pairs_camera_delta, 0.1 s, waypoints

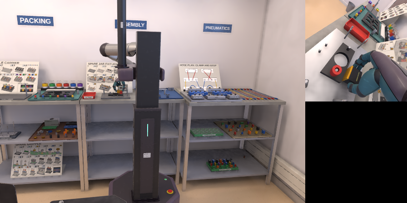R -292 -99 2023, -3 97 23, -99 0 -17, 40, tips 16 19 124, 23 74 126, 7 74 125, -10 43 56, -22 41 51. Base. Camera 472, 3 -97 -25

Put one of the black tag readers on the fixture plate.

position x=+0 y=-13 z=-3 rotation rx=+0.0 ry=+0.0 rz=+0.0 grip=+8 thumb thumb_x=+0 thumb_y=-3 thumb_z=+0 index index_x=+0 index_y=+3 index_z=+0 middle middle_x=+0 middle_y=+3 middle_z=+0 ring ring_x=+0 ring_y=-3 ring_z=+3 little little_x=+0 little_y=-1 little_z=+2 | base forward=+1 left=+0 turn_left=+0.1
